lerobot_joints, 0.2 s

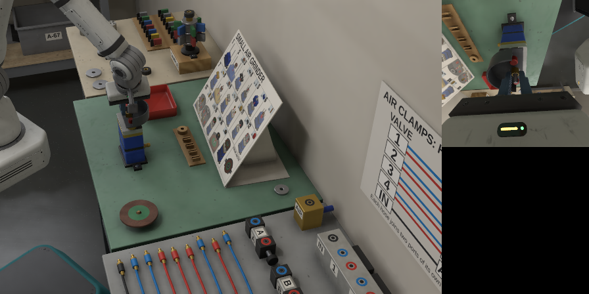R joints 56 16 125 28 53 -137, 337 -257 168, 21 36 -91, -87 49 -1, 17. Torso joints 544. Base. Camera -528 -1378 1128, 59 52 -62, 67 -74 1
{"j1.pos": 55.7, "j2.pos": 16.3, "j3.pos": 125.3, "j4.pos": 28.2, "j5.pos": 53.0, "j6.pos": -136.7, "grip.pos": 15, "t1.pos": 544.0, "forward.pos": 0.0, "left.pos": 0.0, "turn_left.pos": 0.0}

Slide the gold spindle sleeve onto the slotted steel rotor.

{"j1.pos": 55.7, "j2.pos": 16.7, "j3.pos": 125.5, "j4.pos": 28.4, "j5.pos": 52.5, "j6.pos": -137.0, "grip.pos": 6, "t1.pos": 544.0, "forward.pos": 0.2, "left.pos": 0.0, "turn_left.pos": 0.0}
